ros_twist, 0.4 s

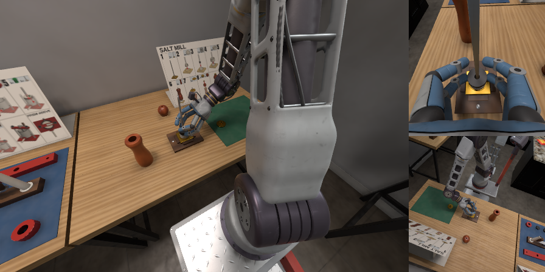R 694 45 75, 0 82 -57, 100 0 0, 22, tips 18 -21 145, 18 17 144, -18 26 146, -18 -25 146. Camera 299 153 483, 57 -31 -76, -48 -88 0

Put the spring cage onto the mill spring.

twist: {linear: {x: 0.000, y: 0.000, z: -0.012}, angular: {x: 0.00, y: 0.00, z: 0.00}}
gripper: {position: 0.022}
thumb: {thumb_x: 0.000, thumb_y: 0.000, thumb_z: 0.000}
index: {index_x: 0.000, index_y: 0.000, index_z: 0.000}
middle: {middle_x: 0.000, middle_y: 0.000, middle_z: 0.000}
ring: {ring_x: 0.000, ring_y: 0.000, ring_z: 0.000}
